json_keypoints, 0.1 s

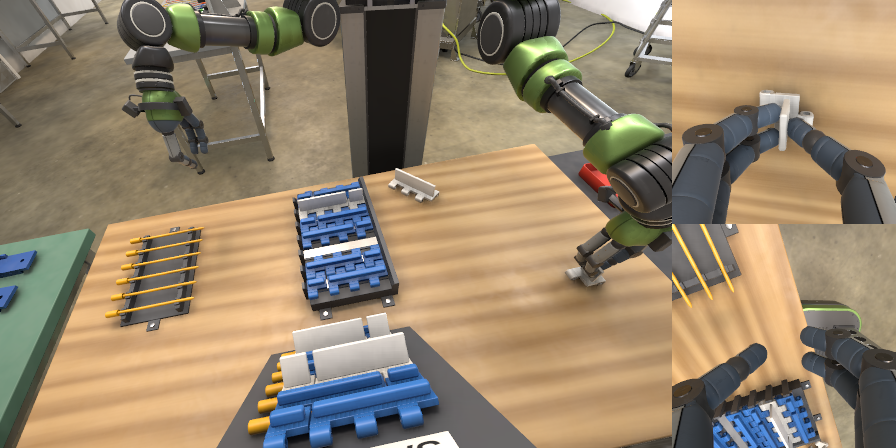R 328 -381 193, -9 -1 -100, -99 -13 9, 27, tips 0 -22 145, 12 21 146, -12 21 146. L 414 421 48, 3 -8 -100, -31 95 -9, 3, tips 0 10 146, 12 -11 147, -12 -9 148. Base. Camera 791 58 576, -61 -20 -77, -19 98 -10
{"right": {"points": [338.7, -379.6, 312.4, 351.1, -378.3, 190.8, 305.0, -384.2, 195.0], "thumb": [0.0, -22.4, 145.1], "index": [11.5, 21.4, 146.4], "middle": [-11.5, 21.4, 146.4]}, "left": {"points": [410.5, 431.5, 167.8, 410.2, 432.3, 47.2, 417.5, 410.5, 49.3], "thumb": [0.0, 10.3, 146.4], "index": [11.5, -10.6, 147.2], "middle": [-11.5, -9.1, 147.9]}, "base": [0.0, 0.0, 0.000]}

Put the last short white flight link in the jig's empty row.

{"right": {"points": [338.9, -379.5, 312.3, 351.3, -378.3, 190.7, 305.3, -384.1, 194.9], "thumb": [0.0, -22.4, 145.0], "index": [11.5, 20.8, 145.8], "middle": [-11.5, 20.8, 145.8]}, "left": {"points": [412.1, 417.4, 187.1, 412.1, 416.7, 66.7, 417.2, 397.5, 68.4], "thumb": [0.0, 4.3, 143.4], "index": [11.5, -6.6, 145.2], "middle": [-11.5, -4.1, 144.9]}, "base": [0.1, 0.0, 0.000]}
